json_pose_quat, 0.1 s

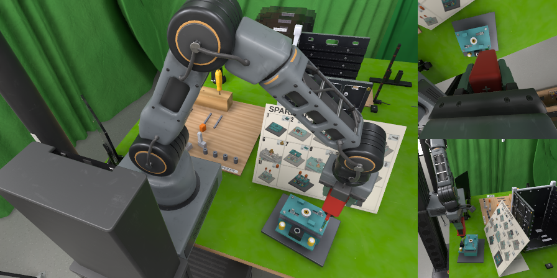R 135 -417 293, 17 -4 -98, -24 -97 0, 42. Base. Camera -291 -300 851, 63 31 -71, 37 -93 -7
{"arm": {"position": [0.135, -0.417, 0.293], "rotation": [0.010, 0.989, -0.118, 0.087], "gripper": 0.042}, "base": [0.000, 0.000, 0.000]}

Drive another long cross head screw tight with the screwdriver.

{"arm": {"position": [0.135, -0.416, 0.291], "rotation": [0.011, 0.989, -0.118, 0.087], "gripper": 0.032}}
